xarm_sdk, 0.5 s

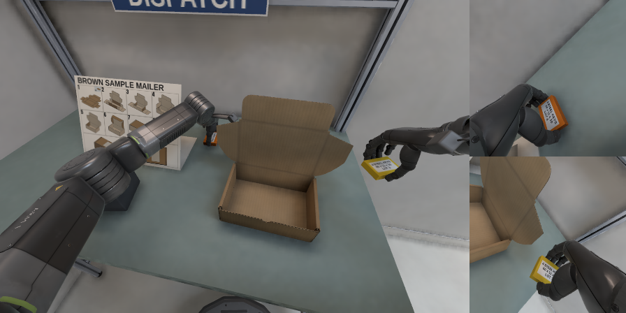R 395 -362 156, 0 -1 -100, 97 24 0, 47, tips 15 17 124, 21 79 125, 4 79 126, -12 79 122, -27 75 109. L 687 83 17, 2 12 -99, -98 18 0, 68, tips 15 -9 124, 20 -93 128, 4 -91 125, -13 -91 121, -28 -92 108. Base. Head -1 42. Camera 101 -4 492, 71 -1 -71, -1 -100 0
right.set_servo_cartesian([394.9, -362.1, 156.1, -180.0, 0.6, 103.6])
right.set_gripper_position(413)
right.move_thumb(15.4, 17.3, 124.3)
right.move_index(20.7, 79.0, 125.3)
right.move_middle(4.5, 78.9, 125.6)
right.move_ring(-12.4, 78.8, 121.8)
right.move_little(-27.4, 75.1, 109.3)
left.set_servo_cartesian([686.6, 83.3, 17.0, 180.0, 6.8, -100.2])
left.set_gripper_position(601)
left.move_thumb(15.0, -9.2, 124.2)
left.move_index(20.2, -93.4, 127.7)
left.move_middle(3.6, -90.7, 125.1)
left.move_ring(-12.7, -90.6, 121.5)
left.move_little(-27.9, -91.6, 107.8)
base.move(0.0, 0.0, 0.0)
head.move(-0.8, 42.1)

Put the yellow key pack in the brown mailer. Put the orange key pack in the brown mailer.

right.set_servo_cartesian([339.9, -298.7, 149.1, -180.1, 0.2, 125.6])
right.set_gripper_position(280)
right.move_thumb(15.1, 40.2, 119.3)
right.move_index(21.1, 67.6, 123.3)
right.move_middle(4.0, 70.5, 123.3)
right.move_ring(-12.0, 75.1, 121.3)
right.move_little(-27.5, 74.9, 109.4)
left.set_servo_cartesian([686.3, 83.4, 17.2, 179.9, 6.8, -100.2])
left.set_gripper_position(468)
left.move_thumb(13.6, -30.2, 121.4)
left.move_index(20.4, -89.2, 128.4)
left.move_middle(4.0, -79.2, 124.2)
left.move_ring(-12.4, -86.7, 121.5)
left.move_little(-28.0, -91.6, 107.8)
base.move(0.1, 0.0, 0.0)
head.move(-0.9, 42.1)
